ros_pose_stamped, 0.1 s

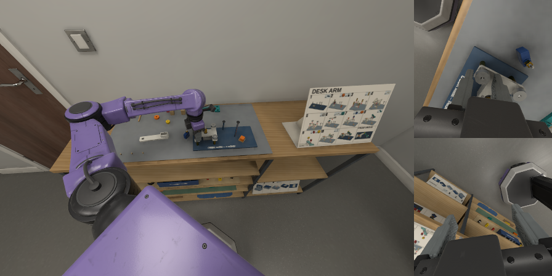R 391 -335 301, 0 0 -100, -99 10 0, 94. L 441 321 91, 0 0 -100, 55 84 0, 33. Base. Head 34 52. Camera 113 42 614, 52 34 -78, 56 -83 0
right_pose: {position: {x: 0.3909, y: -0.3351, z: 0.3012}, orientation: {x: 0.669, y: -0.743, z: 0.000, w: 0.001}}
right_gripper: {position: 0.0940}
left_pose: {position: {x: 0.4409, y: 0.3210, z: 0.0911}, orientation: {x: -0.287, y: -0.958, z: 0.000, w: 0.002}}
left_gripper: {position: 0.0333}
base: {forward: 0.0000, left: 0.0000, turn_left: 0.000}
head: {pan: 0.589, tilt: 0.901}

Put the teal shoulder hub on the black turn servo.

right_pose: {position: {x: 0.3907, y: -0.3351, z: 0.3014}, orientation: {x: 0.669, y: -0.743, z: 0.000, w: 0.000}}
left_pose: {position: {x: 0.4411, y: 0.3210, z: 0.1266}, orientation: {x: -0.286, y: -0.958, z: 0.000, w: 0.002}}
base: {forward: -0.0001, left: 0.0000, turn_left: 0.000}
